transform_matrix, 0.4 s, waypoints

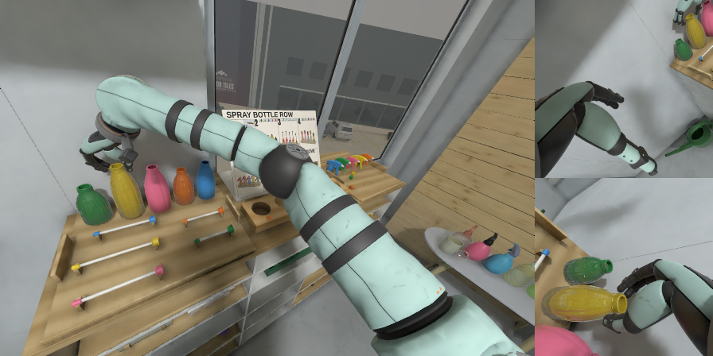R 701 46 154, 34 -15 -93, 39 92 -1, 36, tips 13 15 104, 18 63 105, 4 64 105. L 411 373 336, 0 0 -100, -100 0 0, 81, tips 13 10 103, 18 -89 104, 3 -90 105. Base. Head -31 19. Camera 226 -47 415, 68 -49 -55, -50 -85 15
right matrix: -0.856 0.391 0.338 0.701 0.360 0.920 -0.154 0.046 -0.372 -0.010 -0.928 0.154; gripper: 0.036; thumb: 0.013 0.015 0.104; index: 0.018 0.063 0.105; middle: 0.004 0.064 0.105
left matrix: -0.002 -1.000 0.003 0.411 -1.000 0.002 0.002 0.373 -0.002 -0.003 -1.000 0.336; gripper: 0.081; thumb: 0.013 0.010 0.103; index: 0.018 -0.089 0.104; middle: 0.003 -0.090 0.105
base: 0.000 0.000 0.000
head: -0.548 0.337

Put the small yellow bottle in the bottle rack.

right matrix: -0.856 0.391 0.339 0.701 0.359 0.920 -0.155 0.046 -0.373 -0.011 -0.928 0.154; gripper: 0.025; thumb: 0.012 0.020 0.104; index: 0.018 0.057 0.105; middle: 0.004 0.059 0.105
left matrix: -0.002 -1.000 0.002 0.411 -1.000 0.002 0.001 0.373 -0.001 -0.002 -1.000 0.335
